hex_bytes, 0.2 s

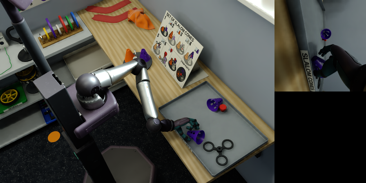R 76 1403 859, 62 69 -37, 61 -13 78, 63, tips 15 7 125, 24 85 125, 7 86 126, -10 40 66, -21 39 60. Base. Camera 1434, -12 76 64, 99 16 0

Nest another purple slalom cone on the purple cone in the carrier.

80080080080080080068E8008008008007E38008007E3801800800800800800800800800800
